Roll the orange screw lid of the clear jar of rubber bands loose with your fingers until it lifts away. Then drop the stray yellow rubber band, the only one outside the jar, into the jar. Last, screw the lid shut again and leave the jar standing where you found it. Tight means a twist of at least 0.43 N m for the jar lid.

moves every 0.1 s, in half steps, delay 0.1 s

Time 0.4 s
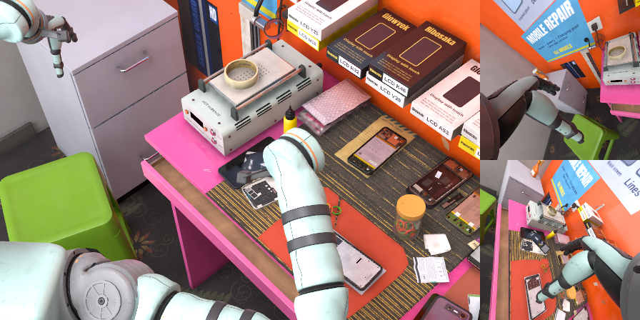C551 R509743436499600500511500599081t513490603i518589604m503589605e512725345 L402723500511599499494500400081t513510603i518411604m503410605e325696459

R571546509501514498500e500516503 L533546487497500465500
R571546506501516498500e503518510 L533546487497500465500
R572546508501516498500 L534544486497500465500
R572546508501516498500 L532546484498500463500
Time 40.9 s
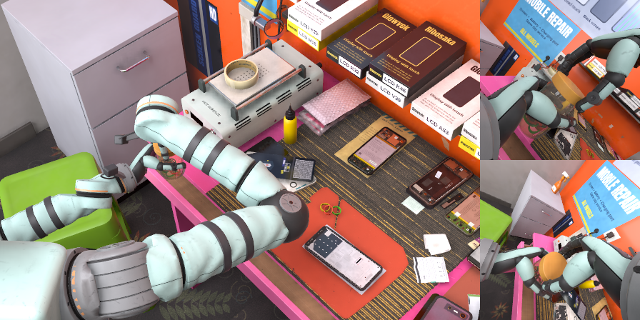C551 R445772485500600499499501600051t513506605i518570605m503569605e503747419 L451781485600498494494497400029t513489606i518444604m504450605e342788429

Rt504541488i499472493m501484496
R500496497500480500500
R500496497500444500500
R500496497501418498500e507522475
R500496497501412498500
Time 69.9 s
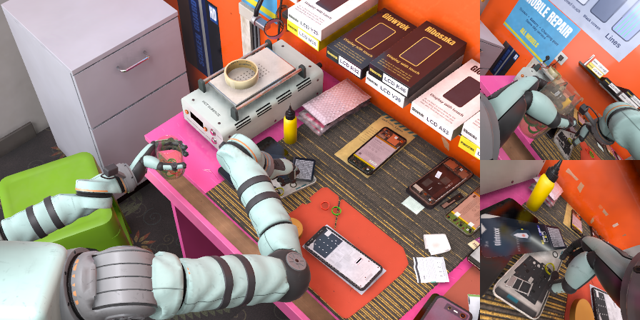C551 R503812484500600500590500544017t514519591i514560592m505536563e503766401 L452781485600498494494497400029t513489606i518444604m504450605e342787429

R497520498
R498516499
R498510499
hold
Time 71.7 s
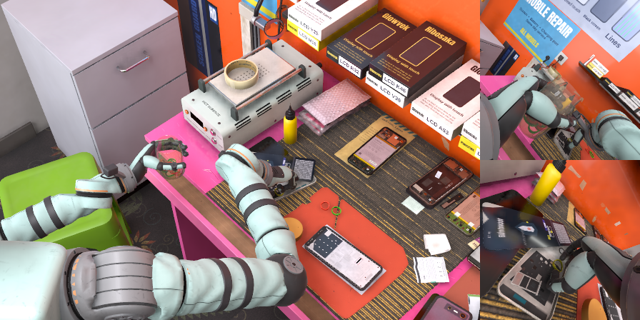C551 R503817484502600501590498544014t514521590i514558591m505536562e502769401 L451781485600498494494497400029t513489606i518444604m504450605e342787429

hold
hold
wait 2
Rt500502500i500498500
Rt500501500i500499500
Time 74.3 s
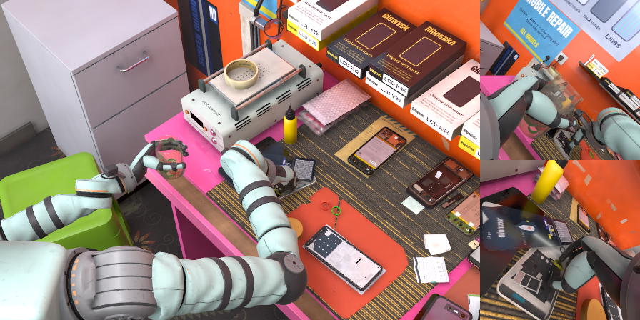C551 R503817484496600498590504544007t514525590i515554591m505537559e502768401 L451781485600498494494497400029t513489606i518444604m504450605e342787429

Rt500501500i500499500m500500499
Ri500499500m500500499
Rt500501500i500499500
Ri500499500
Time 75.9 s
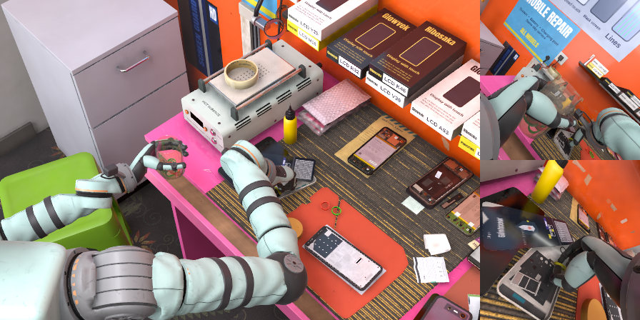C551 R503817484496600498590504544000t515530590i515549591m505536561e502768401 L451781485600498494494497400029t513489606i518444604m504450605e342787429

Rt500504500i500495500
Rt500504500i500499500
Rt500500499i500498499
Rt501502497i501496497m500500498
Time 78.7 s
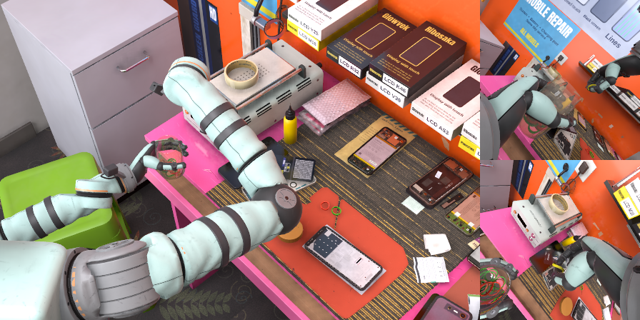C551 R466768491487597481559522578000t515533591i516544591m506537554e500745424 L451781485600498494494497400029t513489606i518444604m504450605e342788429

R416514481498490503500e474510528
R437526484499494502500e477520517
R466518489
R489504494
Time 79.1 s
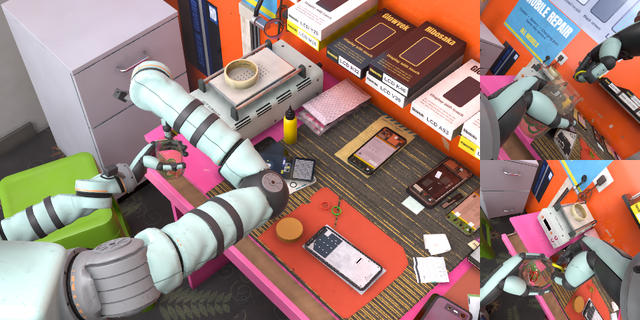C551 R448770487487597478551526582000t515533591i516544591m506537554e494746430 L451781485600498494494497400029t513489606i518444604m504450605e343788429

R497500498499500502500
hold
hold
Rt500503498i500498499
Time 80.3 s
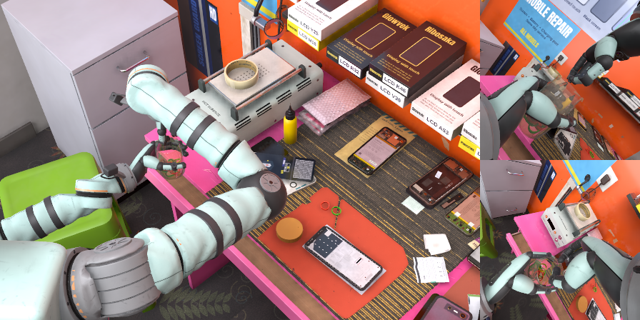C551 R447771487486596477551527582007t515525591i515553591m506537558e494747431 L451781485600498494494497400029t513489606i518444604m504450605e343787429

hold
Rm500500502
hold
Rm500500501
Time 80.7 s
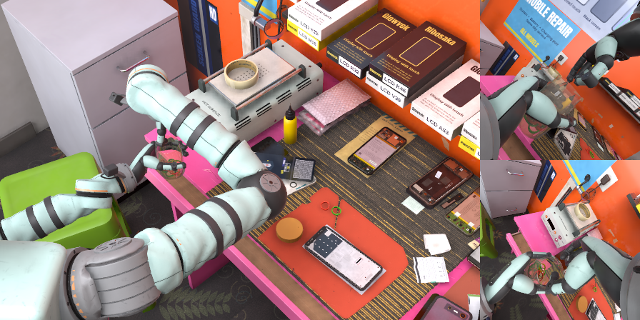C551 R447771487486596477551527582018t514518591i514560592m506537561e494747431 L451781485600498494494497400029t513489606i518444604m504450605e343787429

hold
hold
R528476484
R559460469
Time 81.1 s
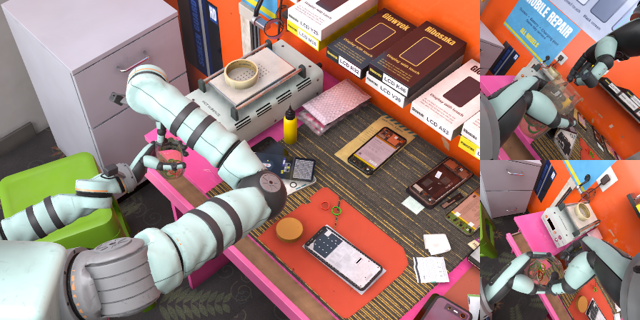C551 R447771487486596477551527582018t514518591i514560592m506537562e494747431 L451781485600498494494497400029t513489606i518444604m504450605e343787429

R574474459e547494443
R580498458501496498500e542520432
R579520460504490498500e536542424
R575536462507486498500e523564417
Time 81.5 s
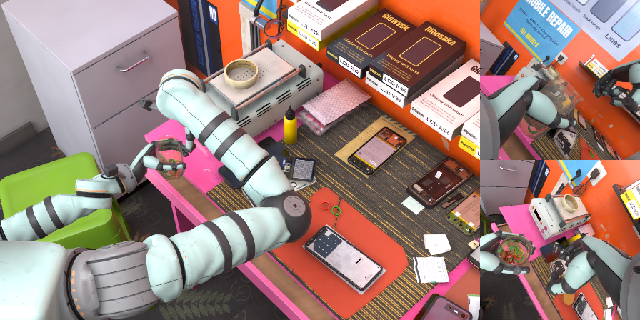C551 R464768479486597479549525584018t514518591i514560592m506537562e504745418 L452781485600498494494497400029t513489606i518444604m504450605e343787429

R571546464508480496500e507580415
R565552464511474496500e493590414
R564556463512472494500e480592414
R566556463512472494500e471586417
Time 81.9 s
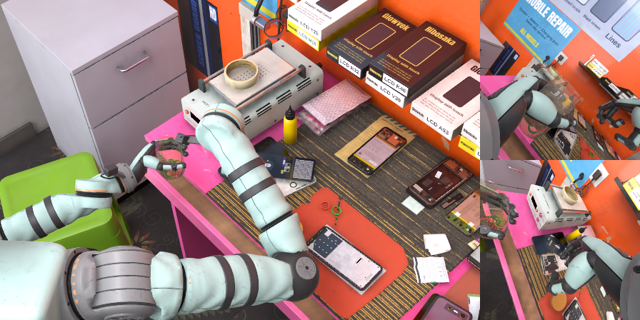C551 R480779471491598484534518592018t514518591i514560592m506537562e507761399 L451781485600498494494497400029t513489606i518444604m504450605e342787429

R565556464512472494500e462576421
R565558464512474494500e460564427
R566556463512474494500e461550432
R565556464512474494500e464540442
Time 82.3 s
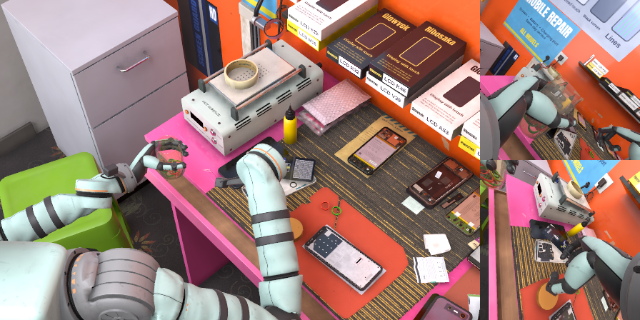C551 R496792464496600492515508599018t514518591i514560592m506537562e500778381 L452781485600498494494497400029t513489606i518444604m504450605e342787429

R557548468511476496500e471528455
R545538474508480496500e479520469
R525520484505488496500
R506504495
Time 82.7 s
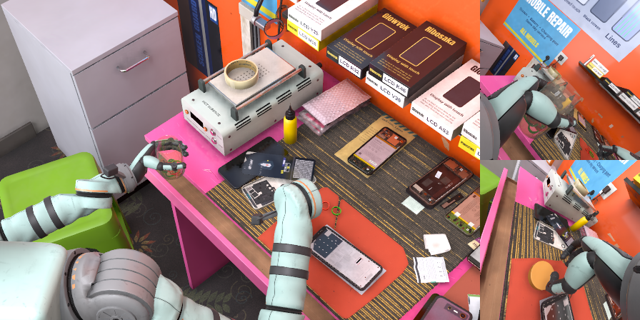C551 R508802458499600499498501600018t514518591i514560592m506537562e493784370 L452781485600498494494497400029t513489606i518444604m504450605e342787429

hold
hold
hold
hold
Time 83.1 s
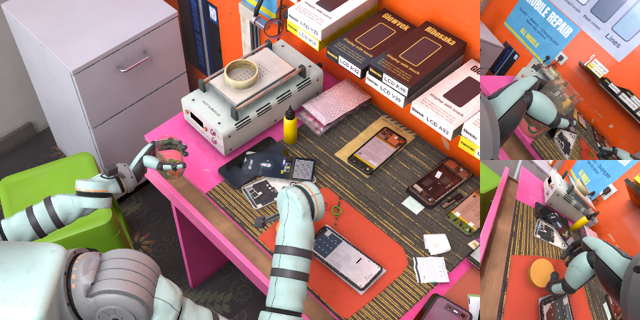C551 R508802458500600500498500600018t514518591i514560592m506537562e493785369 L451781485600498494494497400029t513489606i518444604m504450605e342787429

Rt500499501i500501502m500500501
Rt501495506i500507508m499500510
Rt501486513i501517513m498511529
Rt501477511i503522510m498537539
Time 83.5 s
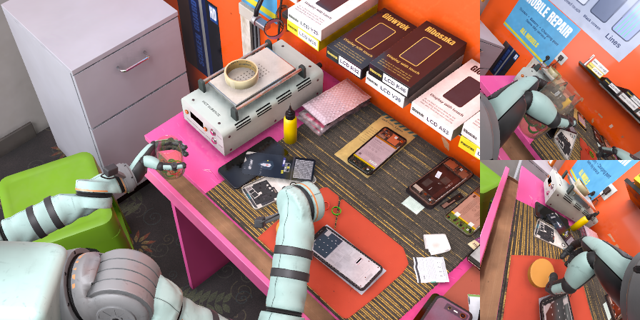C551 R508802458500600500498500600023t514515595i513566598m505536569e493785369 L452781485600498494494497400029t513489606i518444604m504450605e342788429

Rt500477505i504518504m499549530
Rt498485500m500536513
Ri502505499m500520501
Rm500510500
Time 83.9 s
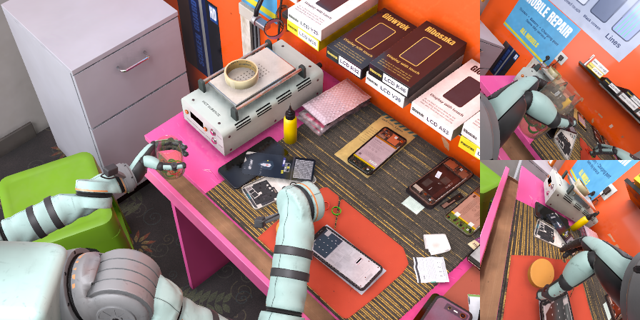C551 R508802458500600500498500600081t514491603i517587605m503582605e493785369 L451781485600498494494497400029t513489606i518444604m504450605e342788429

Rm500506500
hold
hold
hold
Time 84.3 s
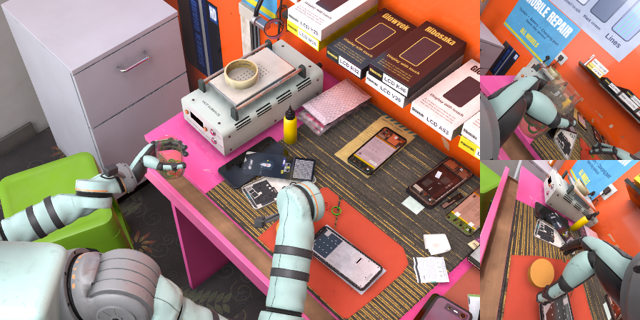C551 R508802458500600500498500600081t513490603i518589604m503589605e493785369 L451781485600498494494497400029t513489606i518444604m504450605e342788429

hold
hold
hold
hold
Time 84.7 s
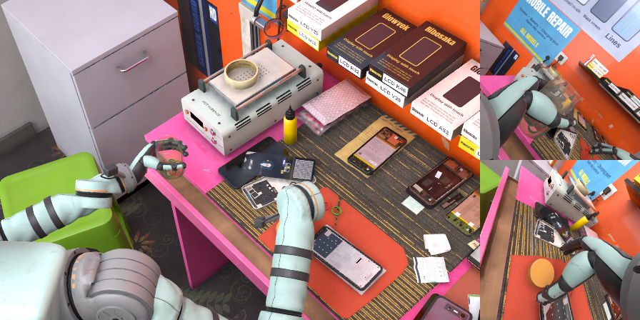C551 R508802458500600500498500600081t513490603i518589604m503589605e493785369 L451781485600498494494497400029t513489606i518444604m504450605e342788429

hold
hold
hold
hold
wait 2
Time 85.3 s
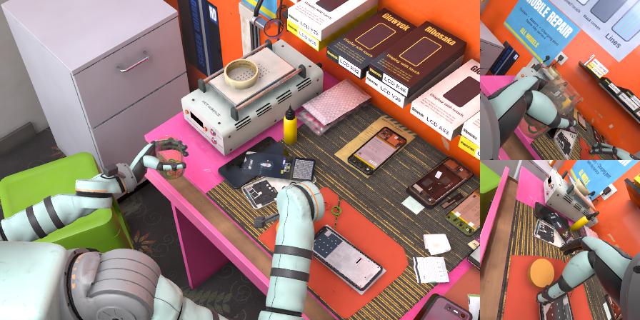C551 R508802458500600500498500600081t513490603i518589604m503590605e493785369 L451781485600498494494497400029t513489606i518444604m504450605e342788429

hold
hold
hold
hold
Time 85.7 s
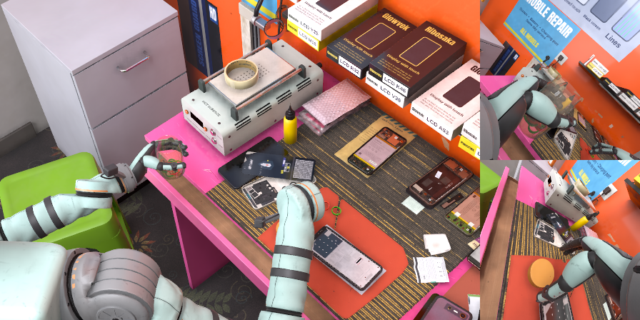C551 R508802458500600500498500600081t513490603i518589604m503589605e493785369 L451781485600498494494497400029t513489606i518444604m504450605e342788429

hold
hold
hold
hold
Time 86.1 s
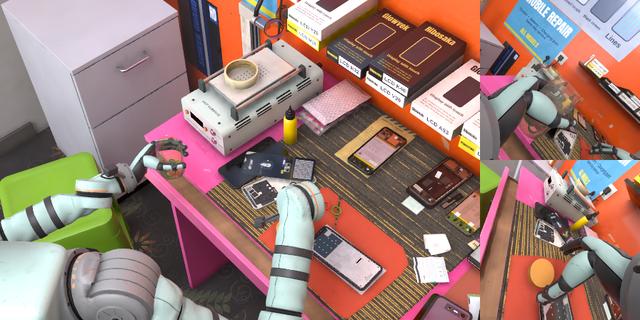C551 R508802458500600500498500600081t513490603i518589604m503589605e493785369 L451781485600498494494497400029t513489606i518444604m504450605e342788429

hold
hold
hold
hold
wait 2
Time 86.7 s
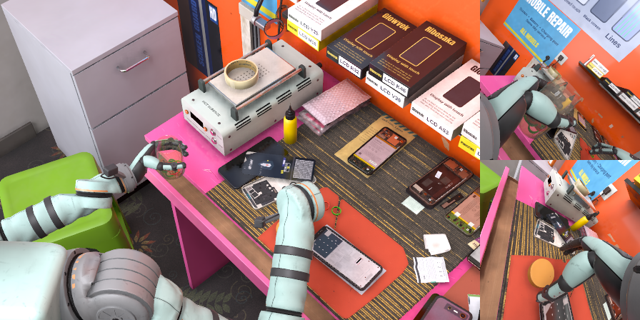C551 R508802458500600500498500600081t513490603i518589604m503590605e493785369 L451781485600498494494497400029t513489606i518444604m504450605e342788429

hold
hold
hold
hold
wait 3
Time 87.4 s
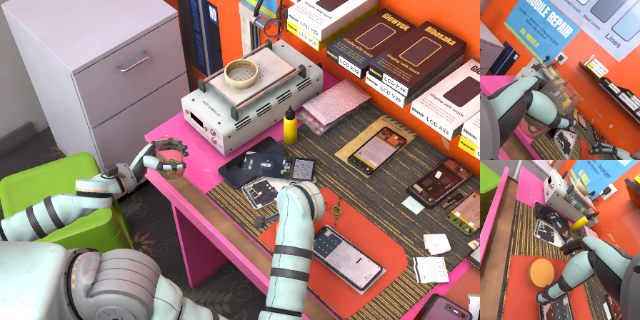C551 R508802458500600500498500600081t513490603i518589604m503590605e493785369 L451781485600498494494497400029t513489606i518444604m504450605e342788429

hold
hold
hold
hold
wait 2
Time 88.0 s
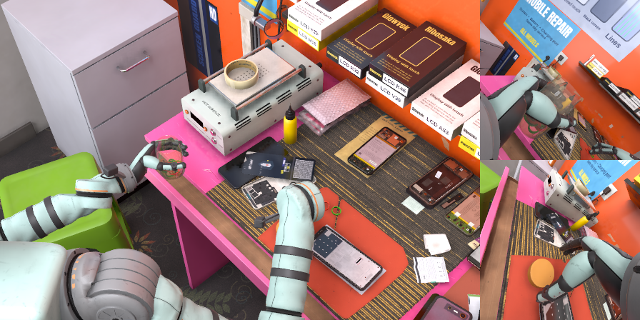C551 R508802458500600500498500600081t513490603i518589604m503590605e493785369 L451781485600498494494497400029t513489606i518444604m504450605e342788429

hold
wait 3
R497524498t500509502i500493501m500497500
R497548498t500510502i500491501m500492500
R497546498i500492501m500495500
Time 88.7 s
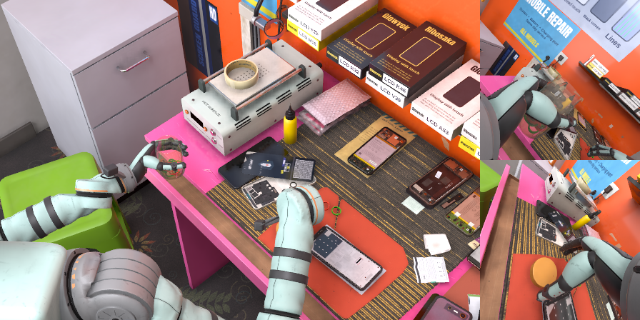C551 R508807458500600500498500600080t513494604i518585605m503588605e492786369 L451781485600498494494497400029t513489606i518444604m504450605e342787429

R498534496501500498500m500495500
R497516498t500501500m500499500
R497502498t500508501i500494501m500497500
Rt500501500i500499500
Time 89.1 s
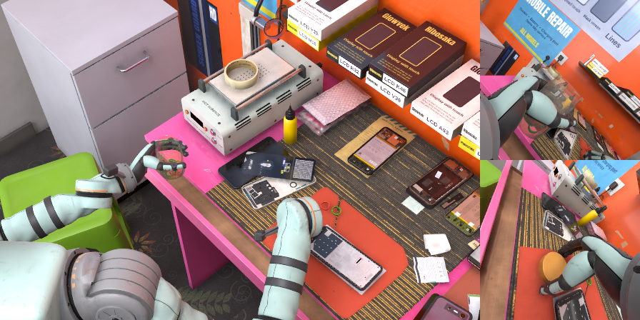C551 R508813458500600500498500600069t513500605i518579605m503582605e488789368 L451781485600498494494497400029t513489606i518444604m504450605e342788429

Rt500505500i500497500m500498500
Rt500498499i500501499m500498500
Rt500502499i500497499m500495500
Rt500503500i500496500m500495500
Rt500505500i500494500m500495500
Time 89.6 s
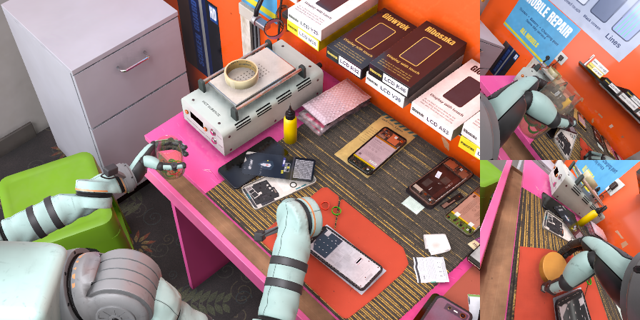C551 R508813458500600500498500600060t513504604i518575605m504577605e488789368 L451781485600498494494497400029t513489606i518444604m504450605e342788429

Rt500505500i500494500m500495500
Rt500499500i500499500m500495500
Rm500495500
Rm500495500
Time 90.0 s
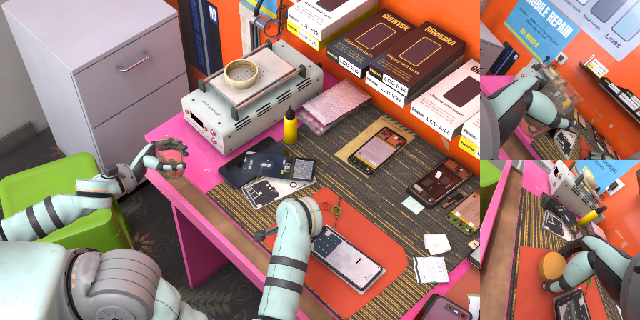C551 R508813458500600500498500600055t513505605i518572605m504572605e488789368 L451781485600498494494497400029t513489606i518444604m504450605e342788429

Rt500503500i500498500m500499500
Rt501520498i499488499m500496499
Rt502535494i499479497m500491498
Rt503541489i499473495m500486497
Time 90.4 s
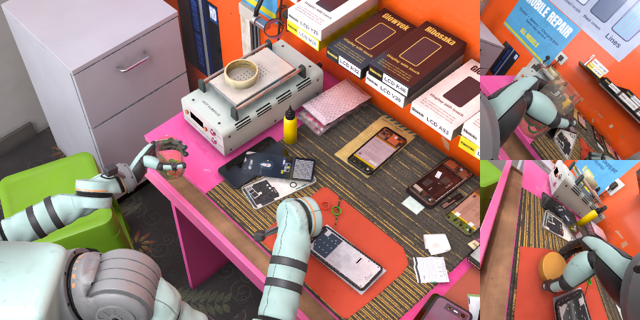C551 R508813458500600500498500600051t513507604i518571605m503570605e488789368 L451781485600498494494497400029t513489606i518444604m504450605e342788429

hold
Rt503541487i499471493m501484496
Rt503540488
hold
R497492498500498500500
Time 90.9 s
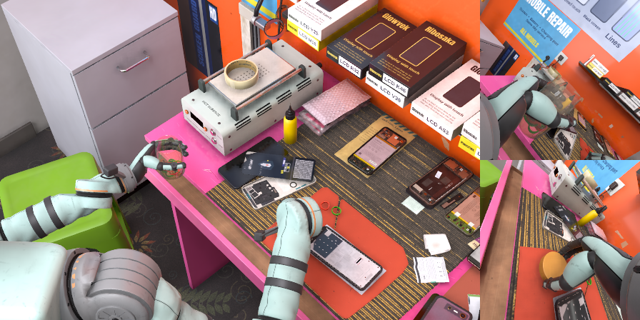C551 R508813458500600500498500600049t513508605i517570605m503570605e488789368 L451781485600498494494497400029t513489606i518444604m504450605e342788429

R492466501500486500500
R486434505500472500500e536472515
R477430507500466500500
R469440511500464500500
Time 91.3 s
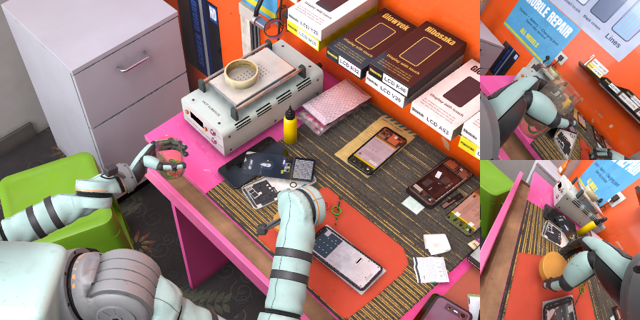C551 R506804458500600500483500599049t513508605i517570605m503570605e492785369 L452781485600498494494497400029t513489606i518444604m504450605e342788429

R465450513500464500500
R462458514500464500500
R461460515502464501500
R459460517500464503500e516478538
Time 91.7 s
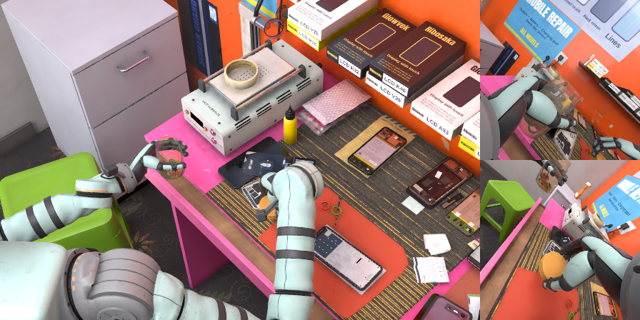C551 R498795462501600500457500590049t513508605i517570605m503570605e499779374 L451781485600498494494497400029t513489606i518444604m504450605e342788429

R459462517499464502500e516478542
R459462517500464500500e516476542
R461462515500466500500e516474542
R461460515500466500500e513472543
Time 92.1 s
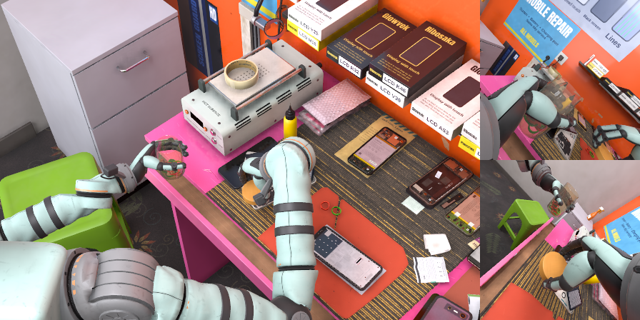C551 R489787466501600500434500576049t513508605i517570605m503570605e503773382 L452781485600498494494497400029t513489606i518444604m504450605e342788429

R461460515502464501500e510472546
R461462515500464503500e506472548
R461462515499464502500e505472549
R461462515500464500500
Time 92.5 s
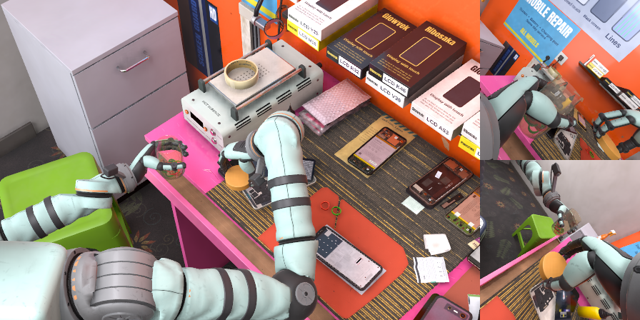C551 R481779469500600500416500555049t513508605i517570605m503570605e506767392 L452781485600498494494497400029t513489606i518444604m504450605e342787429

R459462514500466500500
R461460515500466500500
R461462515502464501500
R459462514502464501500
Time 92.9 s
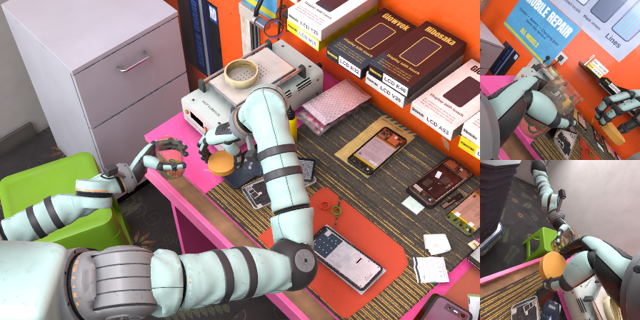C551 R473772473501600500405501530049t513508605i517570605m503569605e506759403 L452781485600498494494497400029t513489606i518444604m504450605e342787429

R459468514500466500500
R458478516500466500500t502541487i500471493
R455486516502464501500
R454494517502464501500e469496554
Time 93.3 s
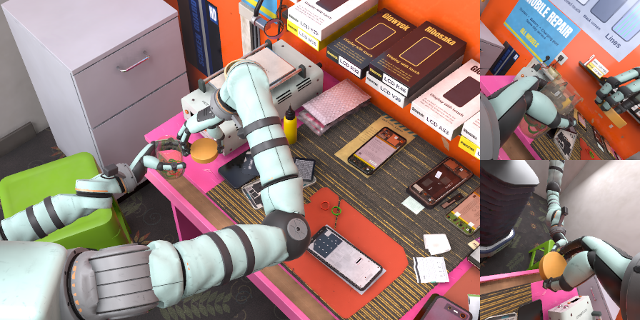C551 R464766477500600500400500504049t512508605i517570605m503570605e504753414 L452781485600498494494497400029t513489606i518444604m504450605e343787429

R455496519500466500500e464496553
R454498517500466500500e464492550
R454498517500466500500e465488549
R455498516501464498500e462488549
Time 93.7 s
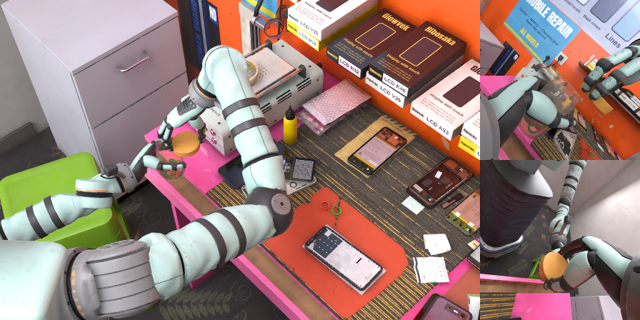C551 R454767481500600500403500477049t510508604i518570605m503570605e497751425 L451781485600498494494497400029t513489606i518444604m504450605e343787429

R455496516503466500500e465480546
R458496516502468501500e468474541
R473496509500480500500t506541487e478482526
hold
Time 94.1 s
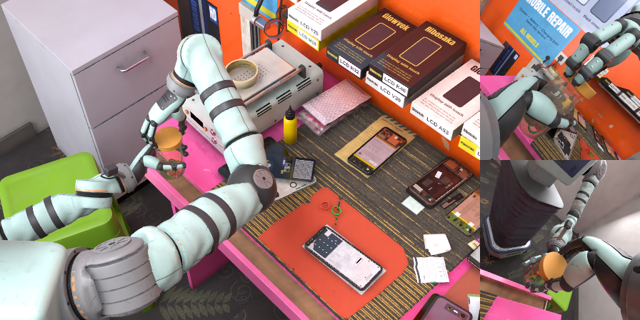C551 R445767485500600500412500453049t510508604i518570605m503570605e490747435 L451781485600498494494497400029t513489606i518444604m504450605e342788429

hold
hold
R500506497
R497516498
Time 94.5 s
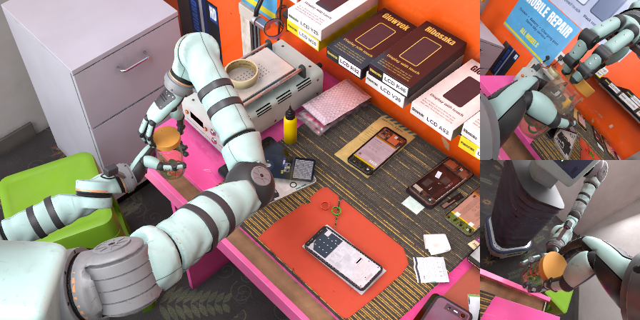C551 R445767485500600500412500453049t512508605i518570605m503570605e489746436 L452781485600498494494497400029t513489606i518444604m504450605e343787429

R497516498
R498510499
R500510497 Lt502472496m500508498
R500512497501506498500
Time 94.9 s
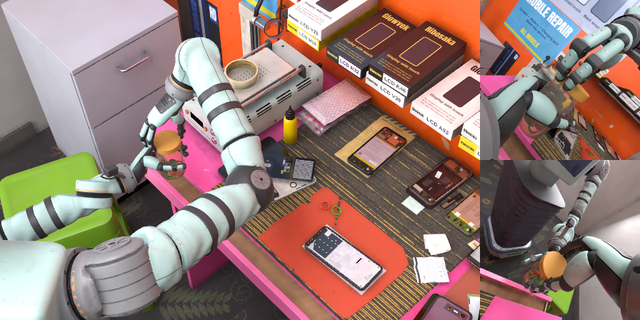C551 R445770485499600500412499453049t512508605i518570605m503570605e488748435 L451782485600498494494497400029t512488606i518444604m504449605e343788428

R500510497501542498500
R501506498500582497500 Lm500510496
R501502498501602498500e527552445
R501500498501606498500
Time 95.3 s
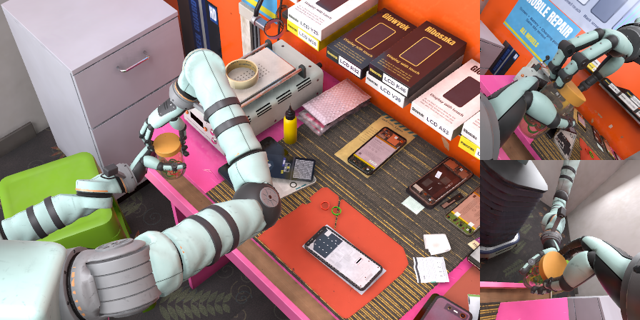C551 R445771485500600500400500492049t512508605i518570605m504570605e491754430 L452781485600498494494497400029t511488606i518444604m504449606e343788428

R501500498500606500500e524534445
R501500498502604501500
R500500497503604500500e521510463
R498500499501604498500
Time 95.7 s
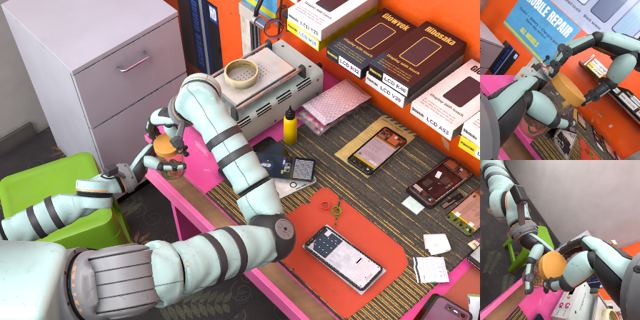C551 R445771485500600500424500565049t513508605i518570605m504570605e497761418 L452781485600498494494497400029t512489606i518444604m504449605e343787429

R498500499500604500500e508486499
R498500499500604500500
R498500499500604500500e489470537
R498500499500606500500 L497494498
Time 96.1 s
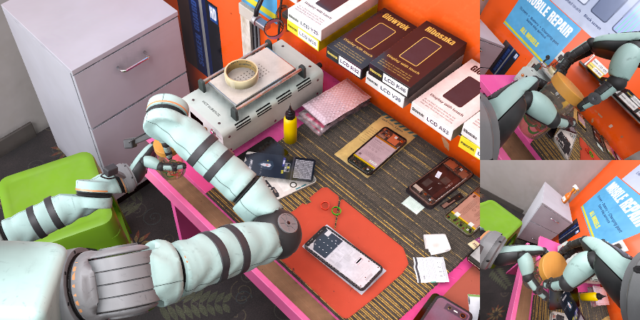C551 R445772485500600500492500600049t513508604i518570605m504569605e500757417 L452781485600498494494497400029t512489606i518444604m504450605e343788429

R497500498500606500500
R497498498501598498500
R498498499500560497500
R501496498498522499500
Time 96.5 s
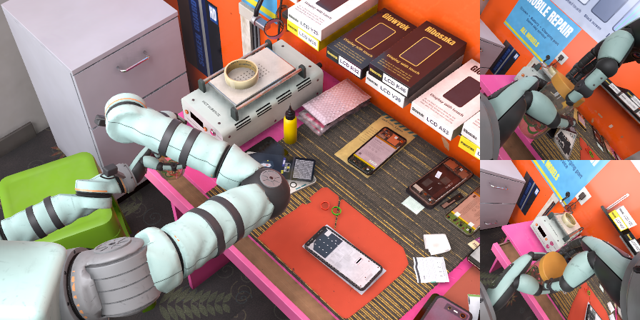C551 R445772485500600501561499580049t511508604i518570605m504569605e495744430 L451781485600498494494496400029t512489606i518444604m504450605e342788429

Rt506541487m500486497
hold
Rt505532493i499479496m500489498
Rt501511500i500493500m500496500
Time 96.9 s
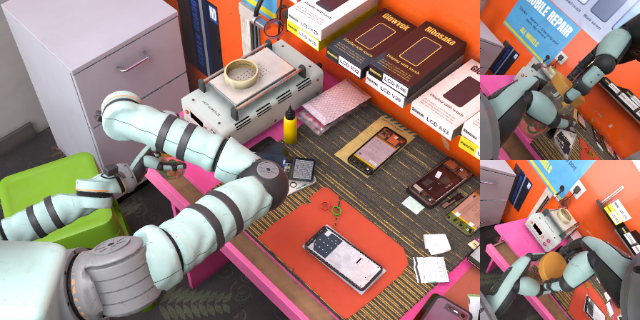C551 R445772485500600500564500577049t512507604i518569605m503569605e495741432 L452781485600498494494497400029t512489606i518444604m504450605e342787429

Rt499500500i500501500m501501500
Rt499499500m501502500
Rt499500500i500502500m500502500
Rt500499500i500503500m500503500
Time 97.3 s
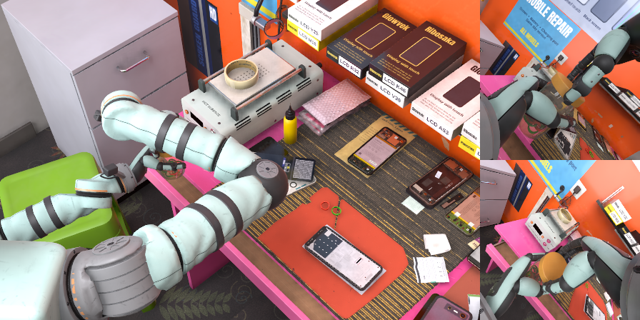C551 R445772485500600500564500577054t511504604i518571605m504570605e495741432 L451781485600498494494497400029t512489606i518444604m504450605e342787429

R497498498t500496499i500506500m500506500 Lt504472496m500508497
Rt501491499i500510500m500511500
Rt502493500
Rt501497500i499503500m500504500
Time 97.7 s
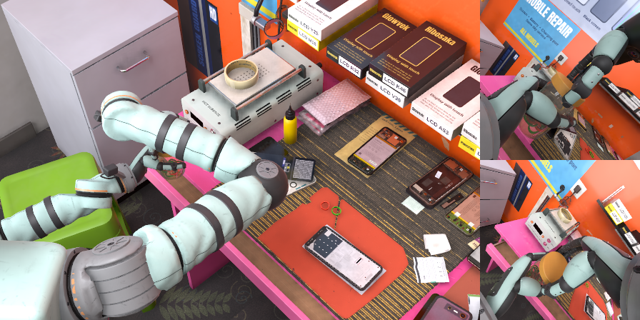C551 R445772485500600500564500577069t511498604i518579605m503579605e495741432 L451781485600498494494497400029t513489606i518444604m504450605e342787429

R498496499500492500500t501501501
R497496498500458500500e511544473
R497496498500424500500
R500496497501408498500t500501500
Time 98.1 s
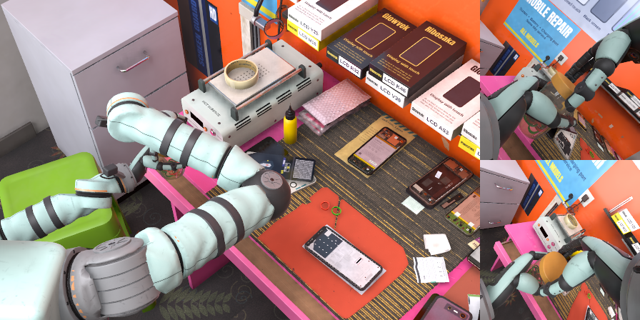C551 R445772485499600499546501589071t513497605i517581605m503581605e496745429 L451781485600498494494497400029t513489606i518444604m504450605e342788429

R501498498503404500500
R498496499503402500500e515542451
R498496499502402501500
R498496499500402500500e497526485
